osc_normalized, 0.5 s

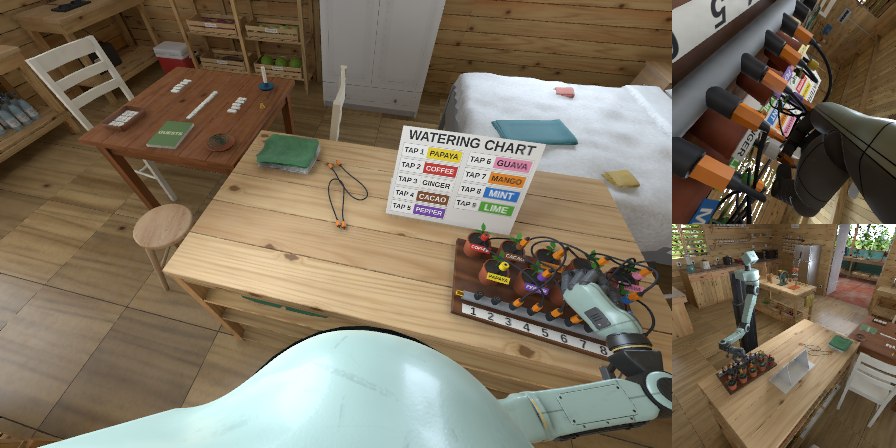R 556 -526 966, 89 -45 -9, 45 89 6, 0, tips 22 41 129, 25 66 130, 8 54 76, -14 52 67. Base. Camera 102 18 1575, 59 15 -79, 25 -97 0

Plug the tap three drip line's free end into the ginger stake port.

[-0.017, 0.001, -0.010, 0.041, -0.003, 0.000, 1.00, 0.000, 0.000, 0.000, 0.000, 0.000, 0.000, 0.000, 0.000, 0.000, 0.000, 0.000, 0.000, 0.000, 0.000, 0.000]
